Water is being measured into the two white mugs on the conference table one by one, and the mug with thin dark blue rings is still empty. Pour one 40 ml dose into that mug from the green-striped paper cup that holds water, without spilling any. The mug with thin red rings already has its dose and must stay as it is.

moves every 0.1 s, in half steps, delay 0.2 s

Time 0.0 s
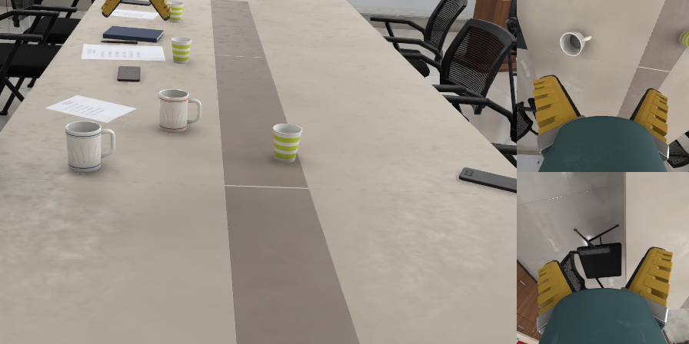C523 R334581509500600500600500508087e281514572 L442580638500600500600500507087e367494637

hold
L502504500
L508508500502502500500
L516516501504504498500
L526526501508506496500
L536534501510508494500
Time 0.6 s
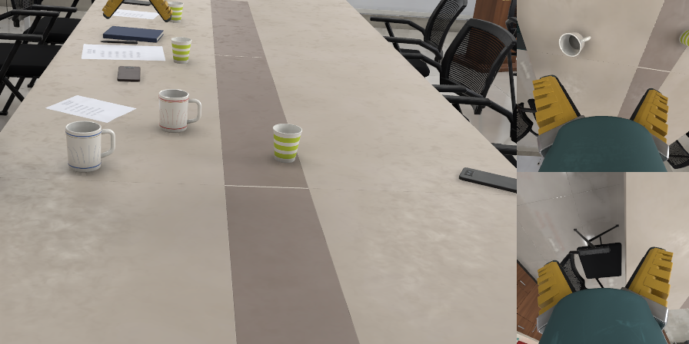C523 R334581509500600500600500508087e281514572 L443581638500600500600500507087e367494637

L546542500512510494500
L554550500514512495500
L560558500516514493500
L564560504518514491500
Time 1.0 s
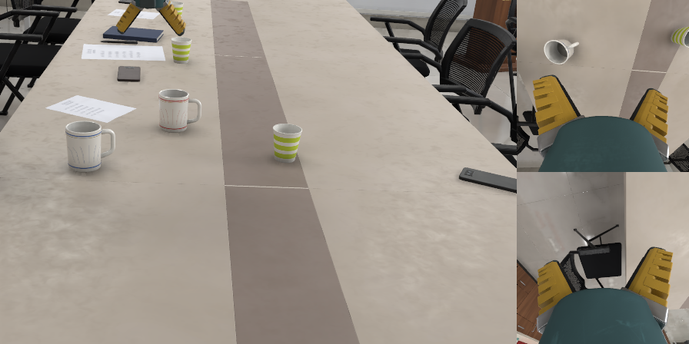C523 R334581509500600500600500508087e281514572 L451588639504600507600496501087e376497636

L566562506520516491500
L568566508522518489500
L568568506522518489500
L568568506522520489500
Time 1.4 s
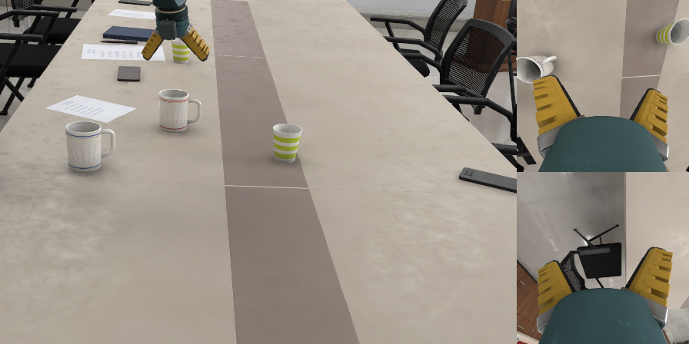C523 R334581509500600500600500508087e281514572 L466603639511597522599491487087e391505633

L572570509524520487500
L572566515526520487500
L570562515526522487500
L568560514526522487500
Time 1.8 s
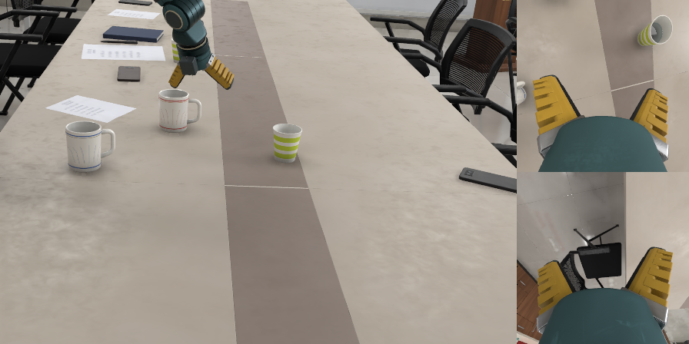C523 R334581509500600500600500508087e281514572 L481618641523591536595487471087e405516628

L563556516526522487500
L561552516526522487500
L555546516526520487500e533566463
L549542516524520489500
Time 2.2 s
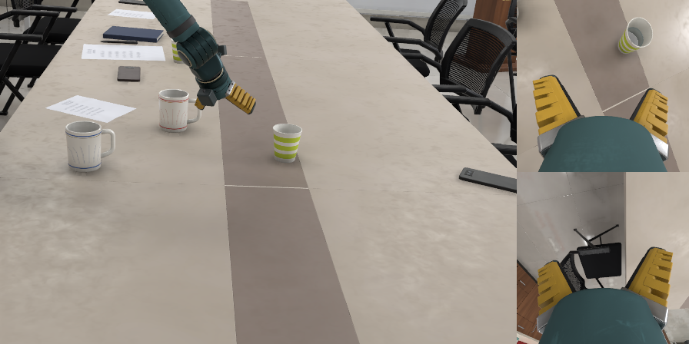C523 R334581509500600500600500508087e281514572 L494630644535581546589487455087e417531620

L547540518524520489500
L545536518524520489500
L541532517522518489500
L535524519520516489500
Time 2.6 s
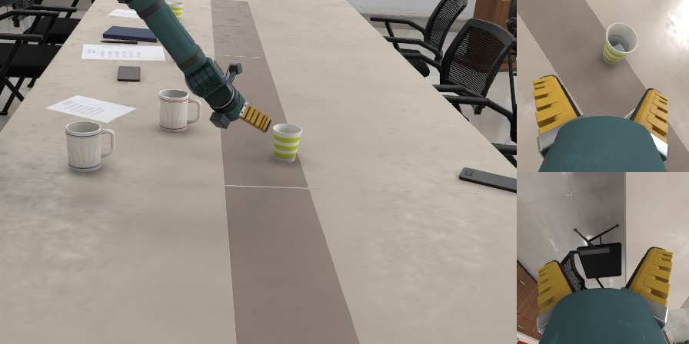C523 R334581509500600500600500508087e281514572 L506641648550567554579491439087e423546613

L529518521518516489500
L525516517518516491500
L524514513516512493500
L522512511512510494500
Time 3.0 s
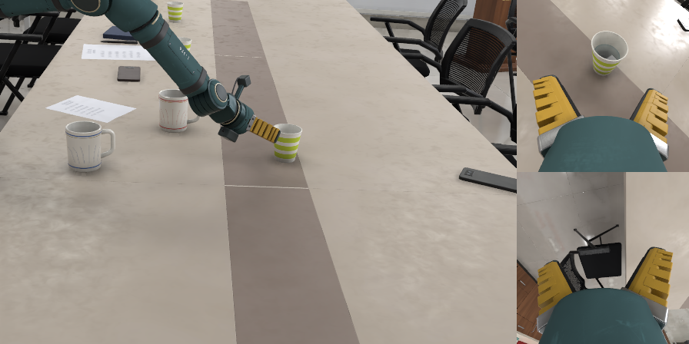C523 R334581509500600500600500508087e281514572 L514646652561555557570495429087e426559606

L516510513510508494500
L510506510508506496500
L506504504506504498500
hold
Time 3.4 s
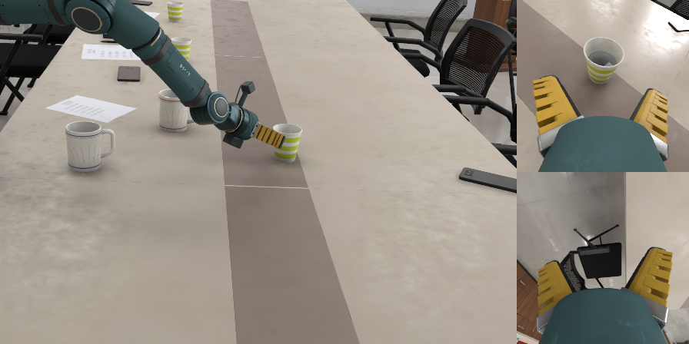C523 R334581509500600500600500508087e281514572 L518649654567547557565499424087e427567604

L502500500500502498500
hold
hold
hold
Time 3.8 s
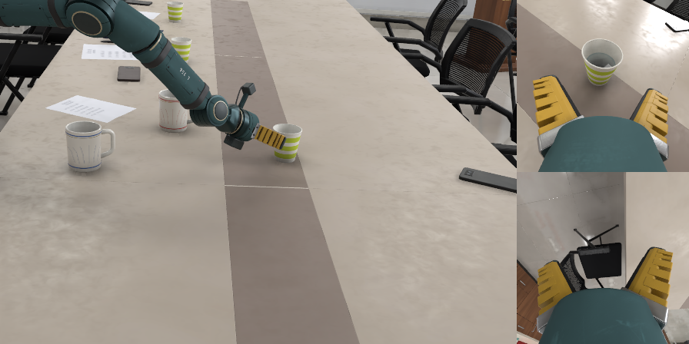C523 R334581509500600500600500508087e281514572 L518649655569546556563500422087e428569604

L502502502
L506504506502500500500
L510508508502500498500
L512510510502500496500
L514512512502500496500
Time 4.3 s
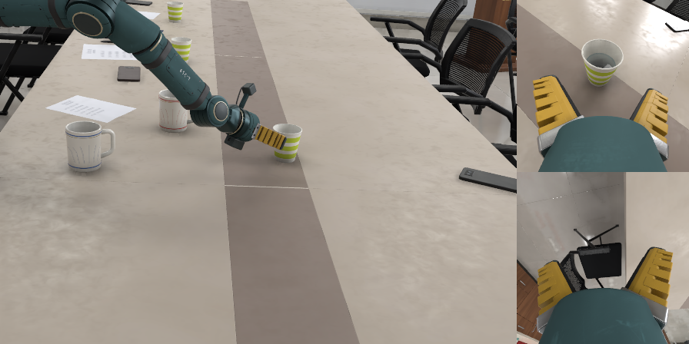C523 R334581509500600500600500508087e281514572 L519650655569546556563500422087e428570604

L519512515504500496500
L521512517504500496500
L521514519504500496500
L523514519504500496500
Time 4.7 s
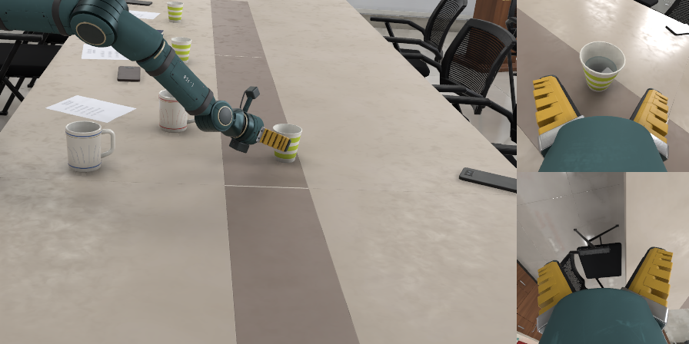C523 R334581509500600500600500508087e281514572 L522652658570542557563500422087e429575606

L523514519504500496500
L519512515502500494500
L517510515502500494500
L516508513
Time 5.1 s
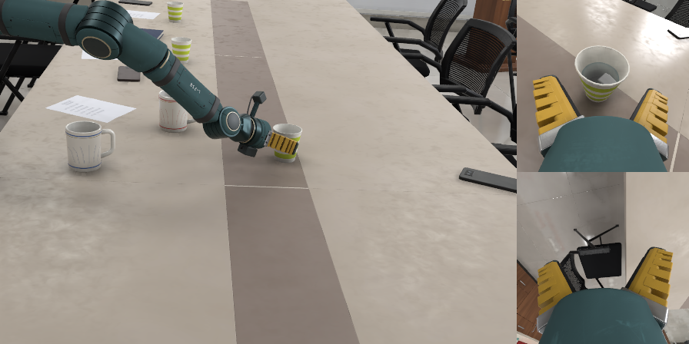C523 R334581509500600500600500508087e281514572 L527655662571539559563501423087e431583611

L514506510502500498500
L510506506502502498500
L506504504
hold
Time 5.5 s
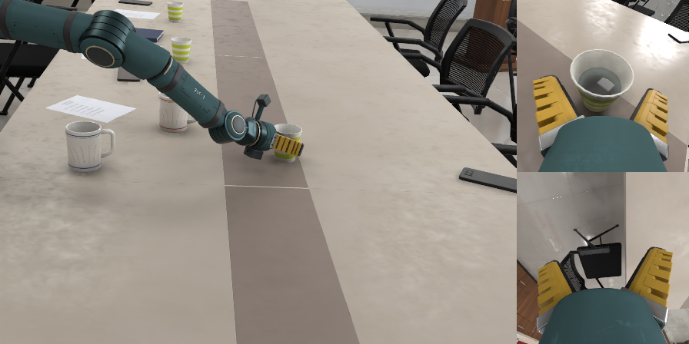C523 R334581509500600500600500508087e281514572 L530657665572536559564500423087e431588615

L500500500
L500500500
hold
L500500500500500500473
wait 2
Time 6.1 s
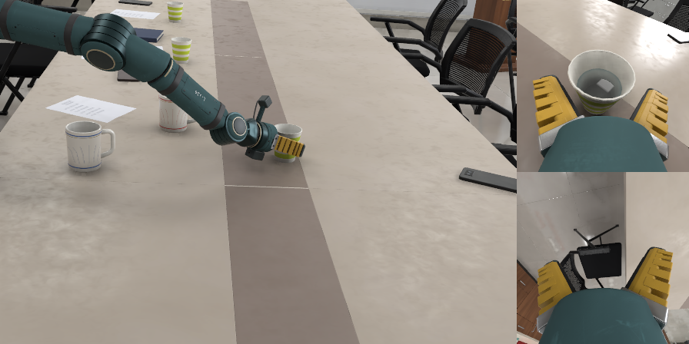C523 R334581509500600500600500508087e281514572 L531657666573535559563500422087e431590616

hold
hold
hold
hold
hold
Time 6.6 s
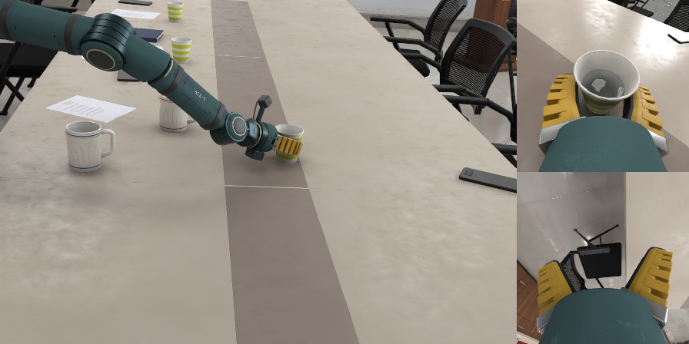C523 R334581509500600500600500508087e281514572 L531657666573535559563500422061e431590616

hold
hold
hold
L500500500500500500495
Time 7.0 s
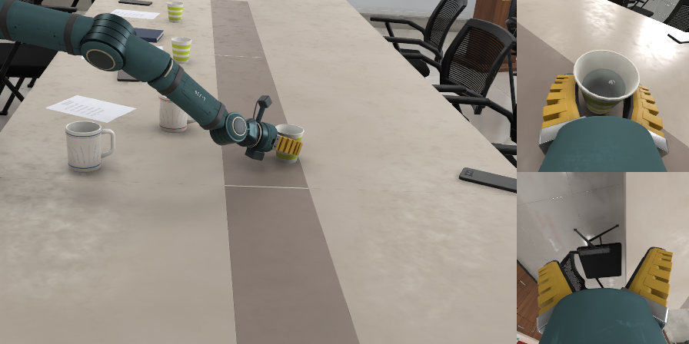C523 R334581509500600500600500508087e281514572 L531657666573535559563500422061e431590616

hold
hold
L500500500500500500506
L500500500500500500506
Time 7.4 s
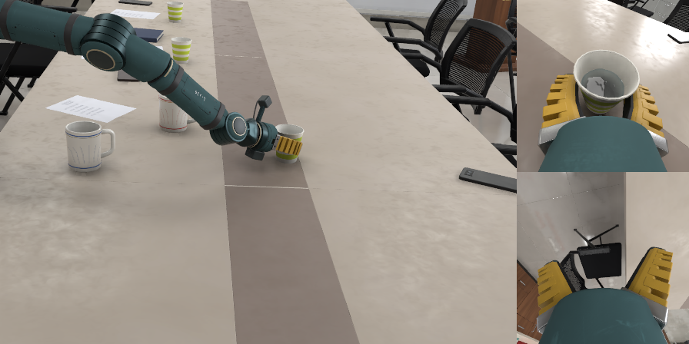C523 R334581509500600500600500508087e281514572 L531657666573535559563500422061e431590616

hold
hold
hold
hold
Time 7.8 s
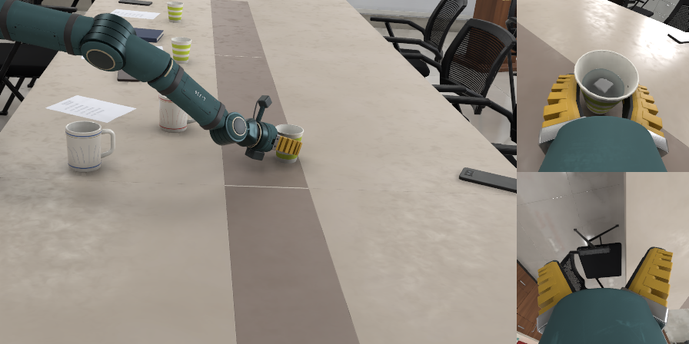C523 R334581509500600500600500508087e281514572 L531657666573535559563500422058e431590616

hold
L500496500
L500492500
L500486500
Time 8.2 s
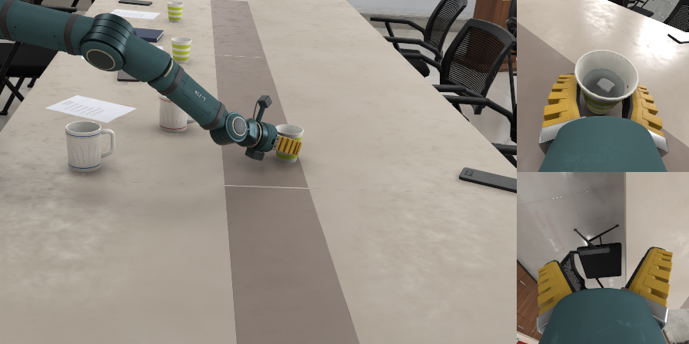C523 R334581509500600500600500508087e281514572 L531657666573535559563500422057e431590616

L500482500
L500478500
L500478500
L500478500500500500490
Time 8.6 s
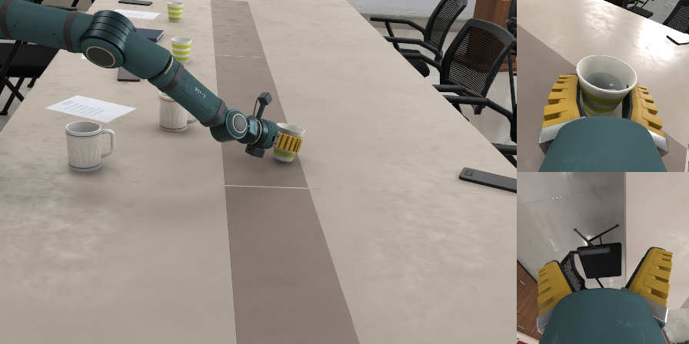C523 R334581509500600500600500508087e281514572 L531656666573535559563501422057e431587615

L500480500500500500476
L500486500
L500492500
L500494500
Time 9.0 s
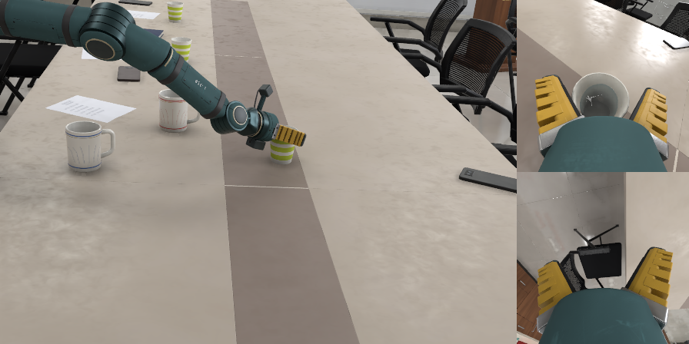C523 R334581509500600500600500508087e281514572 L531650665573535559563500422086e431583614

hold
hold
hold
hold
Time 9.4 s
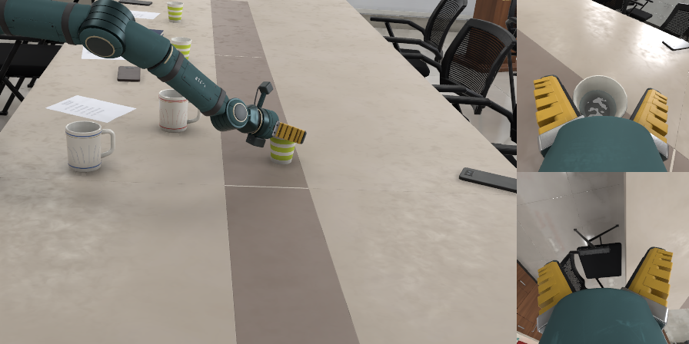C523 R334581509500600500600500508087e281514572 L531649665573535559563500422086e431582614

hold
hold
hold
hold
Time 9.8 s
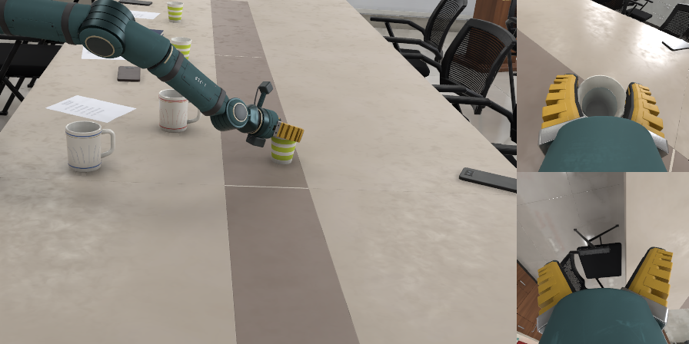C523 R334581509500600500600500508087e281514572 L531649665573535559563500422062e431582613

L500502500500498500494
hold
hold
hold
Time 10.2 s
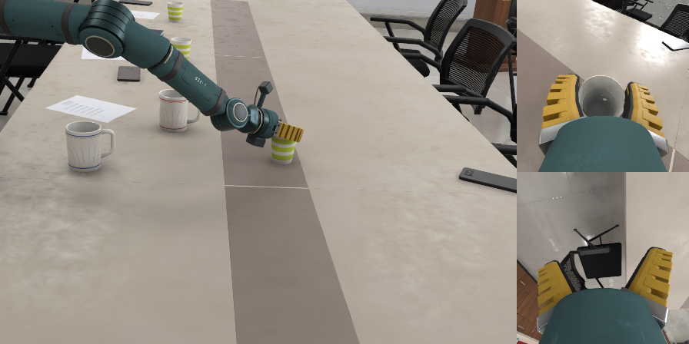C523 R334581509500600500600500508087e281514572 L531649665573535559563500423060e431582614

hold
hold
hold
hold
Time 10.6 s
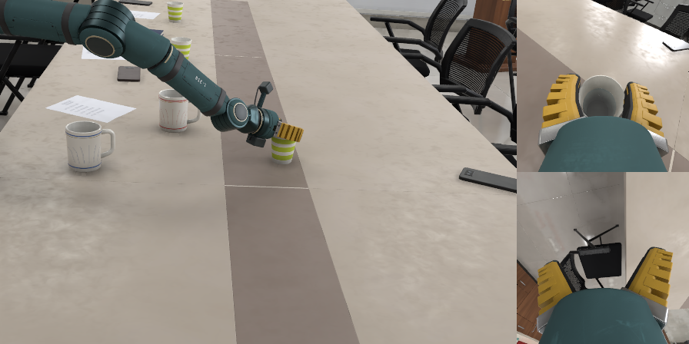C523 R334581509500600500600500508087e281514572 L531649665572535560564500423059e431582614

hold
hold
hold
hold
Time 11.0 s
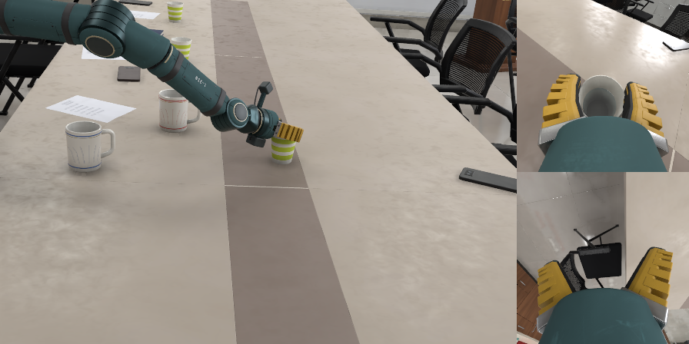C523 R334581509500600500600500508087e281514572 L531649665572535560564500423058e431582614

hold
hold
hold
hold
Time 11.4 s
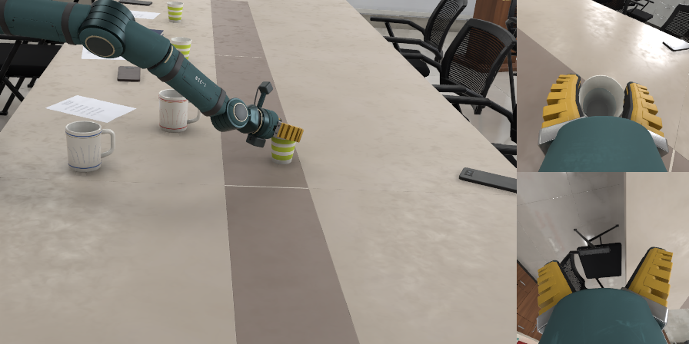C523 R334581509500600500600500508087e281514572 L531649665572535560564500423058e431582614

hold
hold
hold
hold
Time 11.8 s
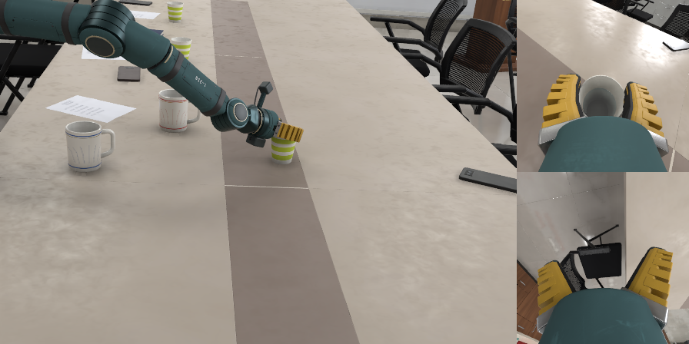C523 R334581509500600500600500508087e281514572 L531649665572535560564500423058e431582614

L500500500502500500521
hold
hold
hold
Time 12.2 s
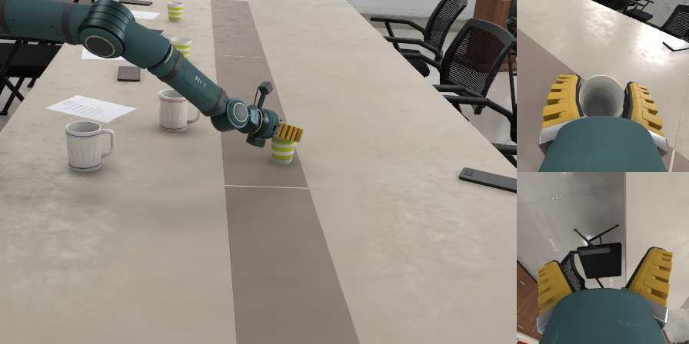C523 R334581509500600500600500508087e281514572 L531649665572535560564500423058e431582614

hold
hold
hold
hold
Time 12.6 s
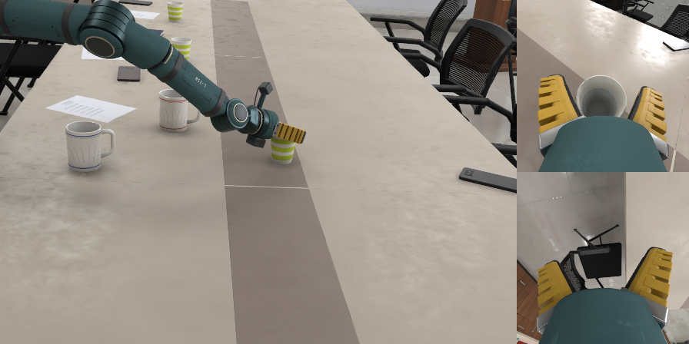C523 R334581509500600500600500508087e281514572 L531649665572534560564501423081e431582614

hold
hold
L500502500
L500504500498500500500
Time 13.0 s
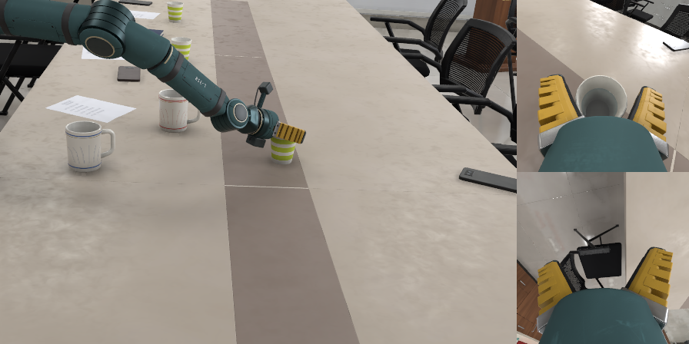C523 R334581509500600500600500508087e281514572 L531649665572534560564501423081e431582614

L500510498498500502500
L500514498498502504500
L498518496496502506500
L498522496494500506500
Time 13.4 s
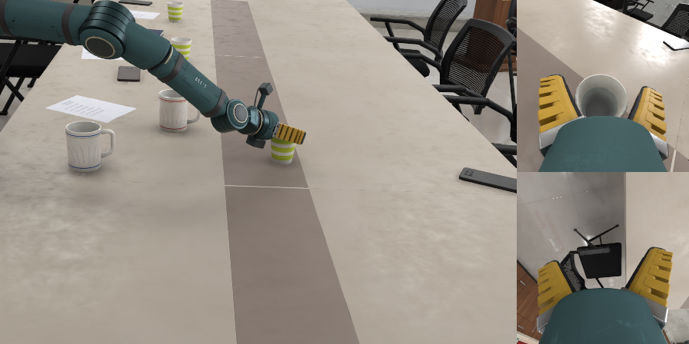C523 R334581509500600500600500508087e281514572 L531650665572535560564500423081e431583614

L498526494494500506500
L498528496496500506500
L498526498496500506500
L500520498496500506500
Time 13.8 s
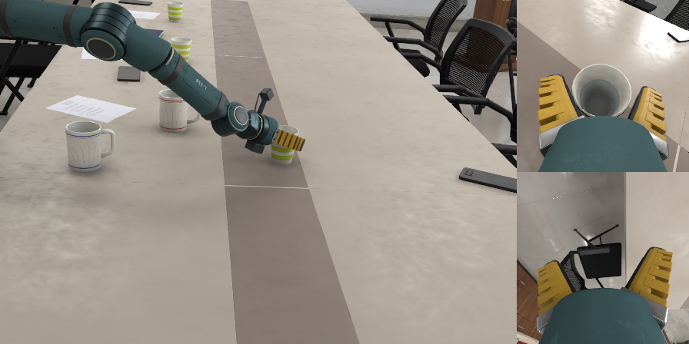C523 R334581509500600500600500508087e281514572 L531654664571540558563500422081e432584615

L500516496496500504500
L498512498
L500506500498500502500
hold
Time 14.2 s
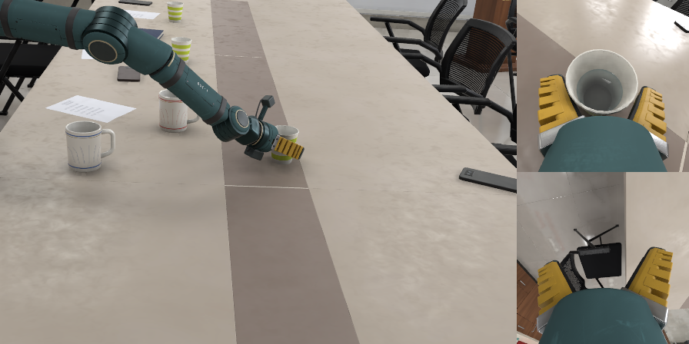C523 R334581509500600500600500508087e281514572 L531659664569544557563500422081e432586618

L500500500
hold
hold
L500500500500500500469
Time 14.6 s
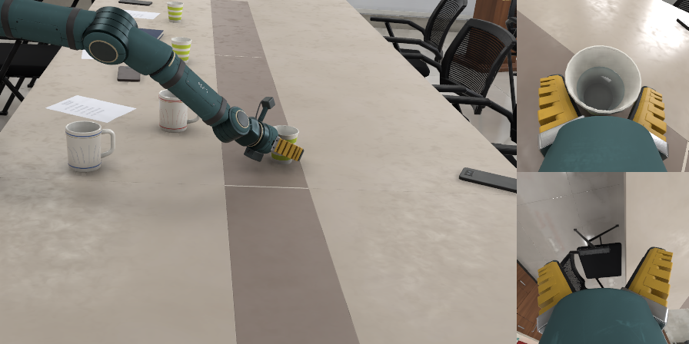C523 R334581509500600500600500508087e281514572 L530660664569546556563500423081e432587618

hold
hold
hold
hold
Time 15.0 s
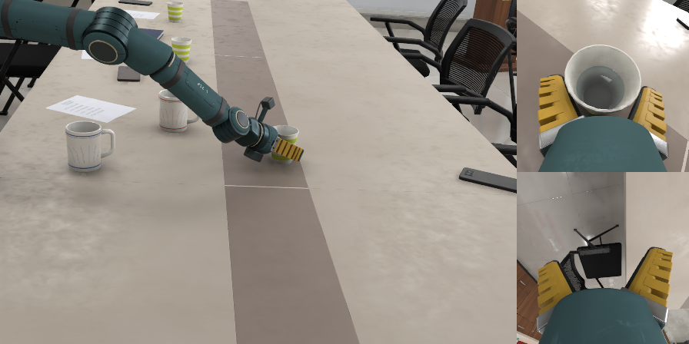C523 R334581509500600500600500508087e281514572 L530660664569546556563500422077e432587618

hold
hold
hold
L500500500500500500495
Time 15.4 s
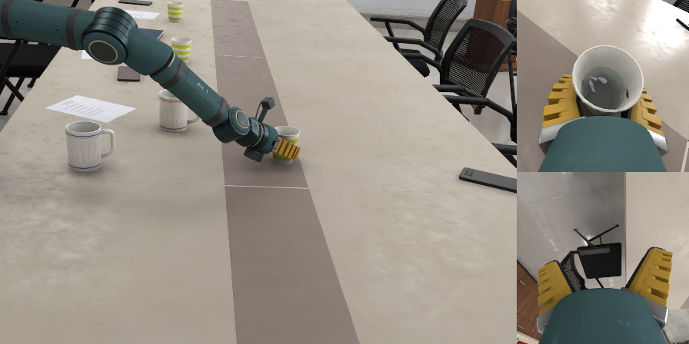C523 R334581509500600500600500508087e281514572 L530660663569546556563500422053e432587618

hold
hold
L500498500
L500496502
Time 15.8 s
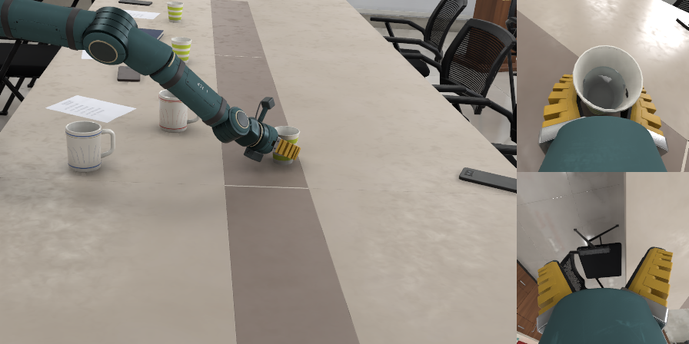C523 R334581509500600500600500508087e281514572 L530660663569546556563500422052e432587618

L500492500
L500488500
L500486498
L500488500
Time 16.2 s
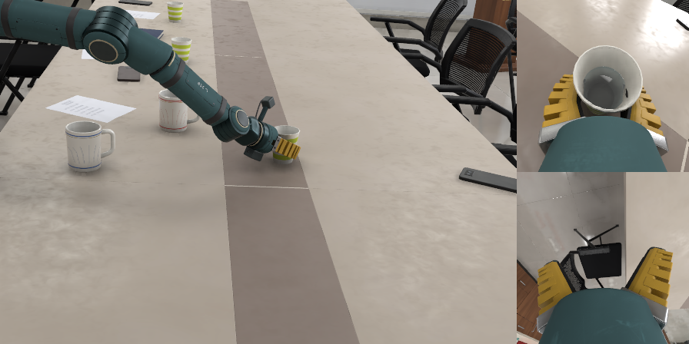C523 R334581509500600500600500508087e281514572 L530659664569546556563500422052e432586618

L500492500
L500494502
L498496500
hold
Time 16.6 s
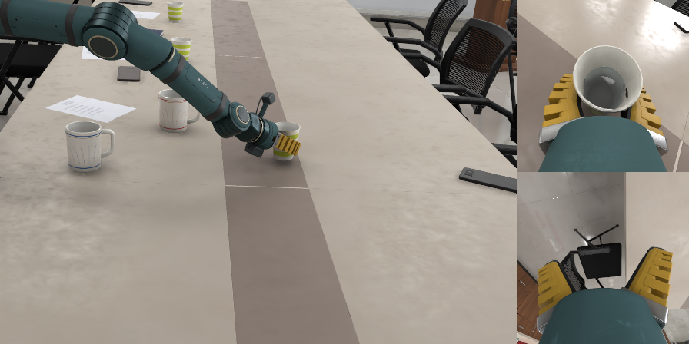C523 R334581509500600500600500508087e281514572 L531657664569546556563500422052e432584617

hold
hold
hold
hold
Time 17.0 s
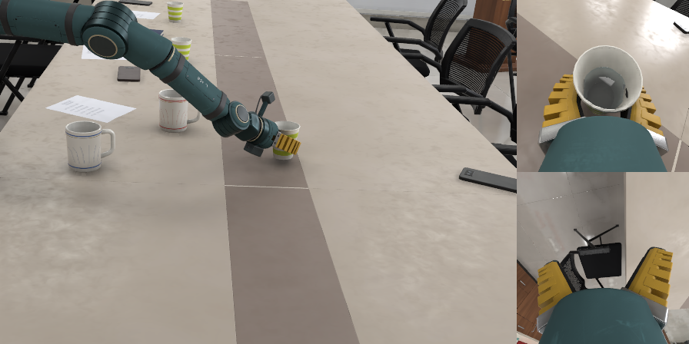C523 R334581509500600500600500508087e281514572 L530657664569546556563500422052e432583617

hold
hold
hold
hold
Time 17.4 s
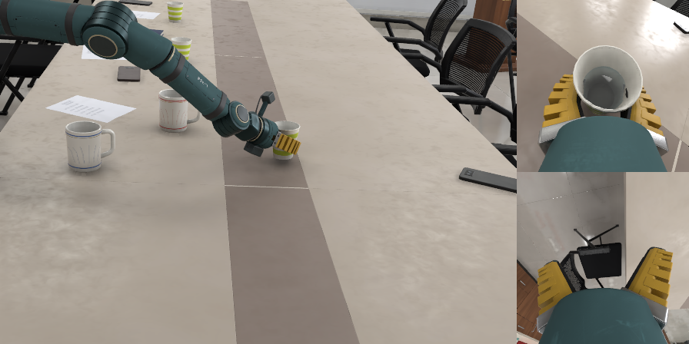C523 R334581509500600500600500508087e281514572 L530657664569546556563500422052e432583617

hold
hold
hold
hold
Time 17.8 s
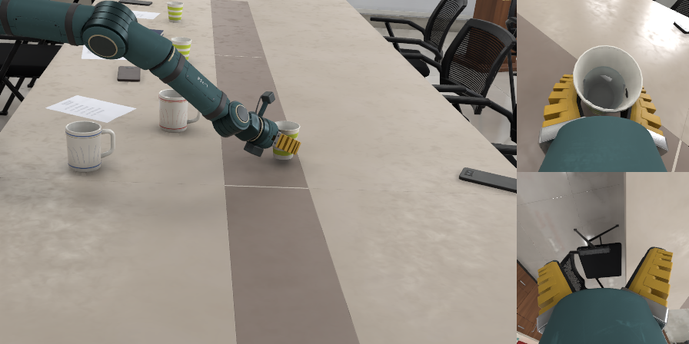C523 R334581509500600500600500508087e281514572 L530657664569546556563500422052e432583617

hold
hold
hold
hold
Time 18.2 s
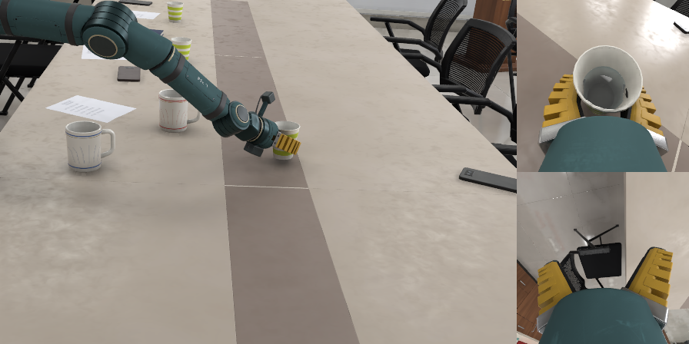C523 R334581509500600500600500508087e281514572 L530657664569546556563500422052e432583617

hold
L500498500
L498496500500498500500
L498492498
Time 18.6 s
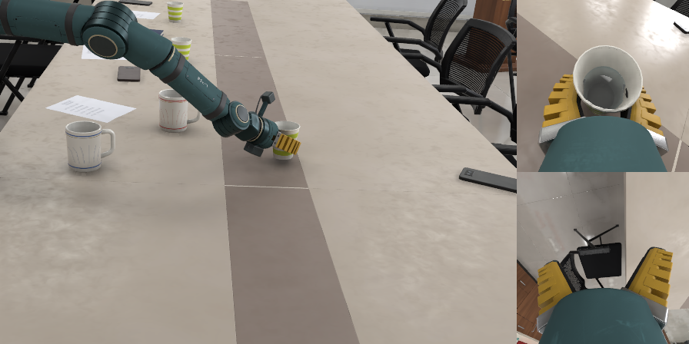C523 R334581509500600500600500508087e281514572 L530657664569546556563500422052e432583617

L498490498500496500500
L496488498500494500500
L494488498502492500500
L490486494500492500500
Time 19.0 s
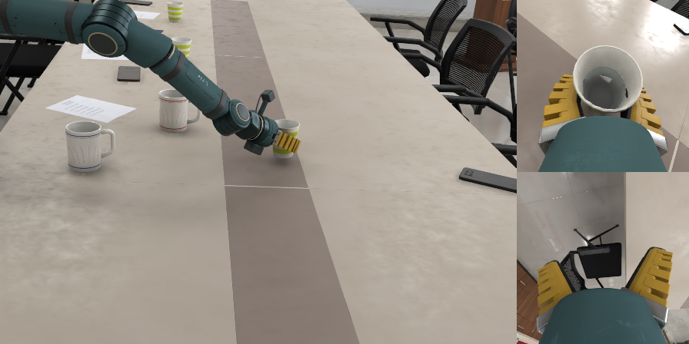C523 R334581509500600500600500508087e281514572 L530655663568546557564500424052e432582617

L488484492500492500500
L486480490500490500500
L482482487500488500500
L479480485500488500500
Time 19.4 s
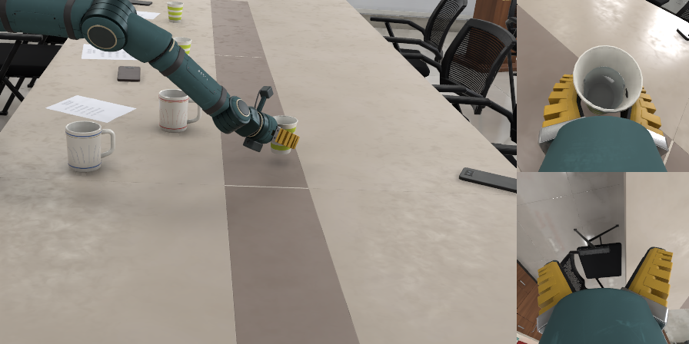C523 R334581509500600500600500508087e281514572 L529653662565546561568500427052e432578616

L475480481500488500500
L473480475500486500500
L467482473500486502500
L463480471500484500500
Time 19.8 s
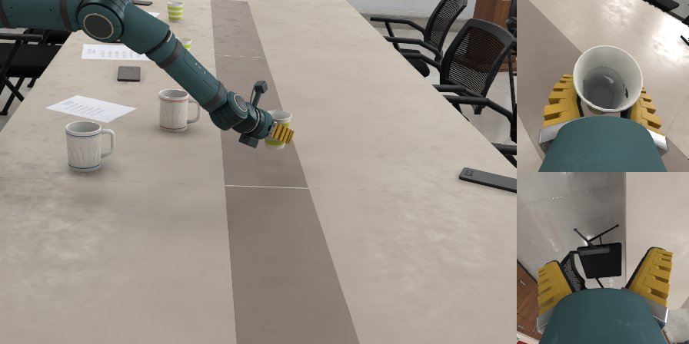C523 R334581509500600500600500508087e281514572 L524648659559546566575500434052e431573612

L459480469500484500500
L453480462500484500500
L449482460500482500500
L445482460502482500500
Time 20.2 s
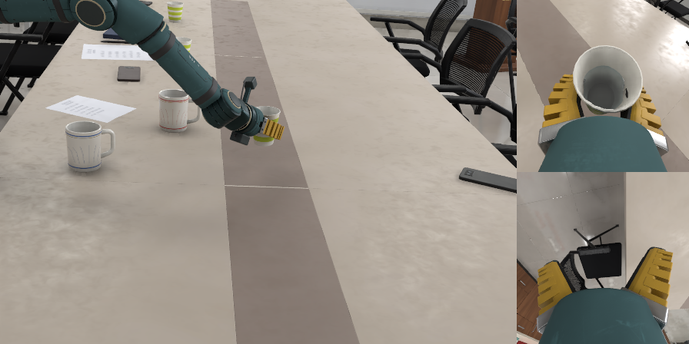C523 R334581509500600500600500508087e281514572 L517644653552546572581500441052e428566607

L442482456502482500500
L440484454500482500500
L434486450500480500500
L432490450500480502500
